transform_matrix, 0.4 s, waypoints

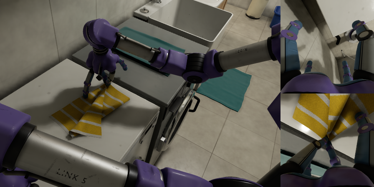R 592 -520 34, -12 -12 -99, 66 -75 1, 0, tips 0 -9 183, 117 0 177, -1 6 182, -115 0 177. L 760 64 211, 0 4 -100, -30 -95 -4, 195, tips 0 110 179, 110 0 179, 0 -110 179, -110 0 179. Camera 582 238 725, -14 -70 -70, -99 8 12
right matrix: 0.743 0.658 -0.124 0.592 0.647 -0.753 -0.118 -0.520 -0.171 0.007 -0.985 0.034; gripper: 0.000; thumb: 0.000 -0.009 0.183; index: 0.117 0.000 0.177; middle: -0.001 0.006 0.182; ring: -0.115 0.000 0.177
left matrix: 0.955 -0.296 -0.002 0.760 -0.296 -0.954 0.038 0.064 -0.013 -0.036 -0.999 0.211; gripper: 0.195; thumb: 0.000 0.110 0.179; index: 0.110 0.000 0.179; middle: 0.000 -0.110 0.179; ring: -0.110 0.000 0.179

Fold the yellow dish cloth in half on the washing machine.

right matrix: 0.682 0.725 -0.098 0.599 0.717 -0.689 -0.112 -0.528 -0.148 0.006 -0.989 0.033; thumb: 0.000 0.014 0.169; index: 0.116 0.000 0.176; middle: 0.000 -0.023 0.164
left matrix: 0.955 -0.296 -0.002 0.760 -0.296 -0.954 0.038 0.064 -0.013 -0.035 -0.999 0.210
